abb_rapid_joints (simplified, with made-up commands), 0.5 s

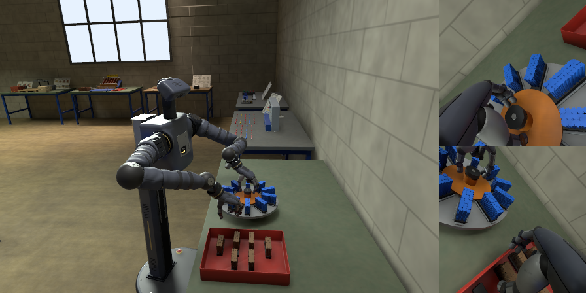R joints 106 74 -125 127 -115 37 -155, 440 -239 940, 0 0 -100, 79 61 0, 59, tips 15 10 124, 24 83 125, 6 83 125, -10 40 66, -22 39 59. L joints 60 26 -79 121 27 -101 87, 458 40 922, 0 0 -100, -100 -8 0, 56, tips 16 -11 124, 23 -82 125, 6 -82 126, -10 -40 66, -21 -39 59. Torso joints 718. Base. Camera 761 -1270 1645, -31 89 -33, 95 32 -3
T_ROB_R: MoveAbsJ [106.0,74.0,-125.5,127.2,-114.7,36.6,-154.6], v10, fine, tool0;
T_ROB_R: g_MoveTo 58.5;
T_ROB_R: Set_thumb [15.1,9.8,124.1];
T_ROB_R: Set_index [23.6,83.4,125.4];
T_ROB_R: Set_middle [6.1,83.3,125.4];
T_ROB_R: Set_ring [-10.2,40.1,65.8];
T_ROB_R: Set_little [-21.5,38.8,59.2];
T_ROB_L: MoveAbsJ [59.9,26.2,-79.4,121.1,27.3,-101.0,87.2], v10, fine, tool0;
T_ROB_L: g_MoveTo 56.2;
T_ROB_L: Set_thumb [15.6,-11.1,124.4];
T_ROB_L: Set_index [23.3,-82.2,125.0];
T_ROB_L: Set_middle [6.0,-82.5,125.6];
T_ROB_L: Set_ring [-9.9,-39.9,65.8];
T_ROB_L: Set_little [-21.4,-39.3,59.2];
Set_torso [717.9];
Set_base [0.0,0.0,0.0];

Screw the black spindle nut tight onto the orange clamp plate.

T_ROB_R: MoveAbsJ [106.0,74.0,-125.5,127.2,-114.7,36.6,-154.7], v10, fine, tool0;
T_ROB_R: g_MoveTo 58.7;
T_ROB_R: Set_thumb [15.2,9.2,124.2];
T_ROB_R: Set_index [23.4,83.1,125.4];
T_ROB_R: Set_middle [6.2,84.0,125.5];
T_ROB_R: Set_ring [-10.3,40.8,65.1];
T_ROB_R: Set_little [-21.1,38.9,58.6];
T_ROB_L: MoveAbsJ [59.9,26.0,-79.5,121.1,27.2,-101.0,87.2], v10, fine, tool0;
T_ROB_L: g_MoveTo 22.1;
T_ROB_L: Set_thumb [14.9,-27.2,124.5];
T_ROB_L: Set_index [23.4,-69.5,125.9];
T_ROB_L: Set_middle [6.0,-69.9,125.2];
T_ROB_L: Set_ring [-9.9,-40.3,65.6];
T_ROB_L: Set_little [-20.6,-38.7,58.6];
Set_base [0.1,0.0,0.0];
